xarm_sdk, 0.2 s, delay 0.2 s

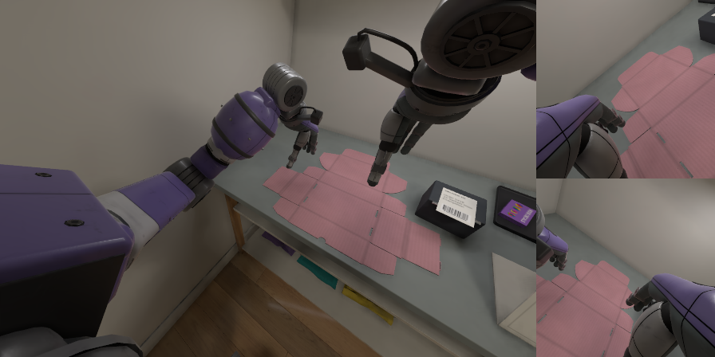R 492 39 1048, 0 0 -100, 100 0 0, 96, tips 15 -12 123, 21 106 124, 4 106 125, -13 107 122. L 580 227 923, -11 1 -99, -99 9 11, 96, tips 15 12 123, 21 -106 124, 4 -106 125, -13 -107 122. Base. Head 37 43. Camera 175 50 1234, 59 44 -68, 60 -80 0
right.set_servo_cartesian([492.5, 39.1, 1048.1, -180.0, 0.0, 90.0])
right.set_gripper_position(850)
right.move_thumb(14.9, -12.0, 123.1)
right.move_index(21.1, 105.6, 124.2)
right.move_middle(3.9, 106.3, 125.3)
right.move_ring(-12.6, 106.7, 121.6)
left.set_servo_cartesian([579.5, 226.9, 923.2, 173.9, -0.1, -95.2])
left.set_gripper_position(850)
left.move_thumb(15.0, 12.0, 123.1)
left.move_index(21.1, -105.7, 124.2)
left.move_middle(4.0, -106.2, 125.3)
left.move_ring(-12.6, -106.9, 121.5)
base.move(0.0, 0.0, 0.0)
head.move(36.5, 42.7)

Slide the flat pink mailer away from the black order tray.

right.set_servo_cartesian([492.6, 38.6, 1048.1, -180.0, 0.0, 90.0])
left.set_servo_cartesian([579.6, 226.5, 923.3, 173.9, 0.0, -95.2])
base.move(-3.0, 38.2, 0.7)
